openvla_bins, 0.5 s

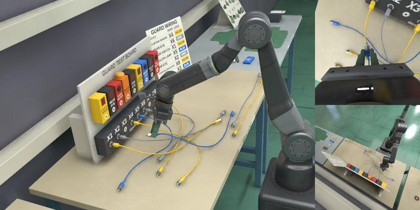R -15 110 1497, -27 87 42, -8 -45 89, 15. Base. Camera 914, -10 -88 -46

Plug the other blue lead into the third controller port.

94 111 193 135 192 161 1 128 128 128
